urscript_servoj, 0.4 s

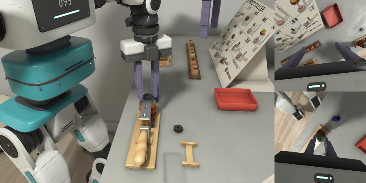R joints 126 -1 -123 98 -53 58 118, 381 31 914, 0 0 -100, 65 76 0, 33. L joints 96 58 -73 92 -85 112 -144, 466 348 1031, 0 0 -100, 0 -100 0, 128. Torso joints 326. Base. Camera 665 -502 1272, -44 74 -50, 87 49 -4
servoj([2.1931, -0.0135, -2.1510, 1.7164, -0.9193, 1.0061, 2.0513]) # right
rq_move(189) # right
servoj([1.6807, 1.0108, -1.2776, 1.6084, -1.4921, 1.9543, -2.5183]) # left
rq_move(0) # left
set_torso([0.326])
set_base([0.000, 0.000, 0.0000])

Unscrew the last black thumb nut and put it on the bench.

servoj([2.1987, -0.0171, -2.1558, 1.7172, -0.9135, 1.0007, 2.0882]) # right
rq_move(211) # right
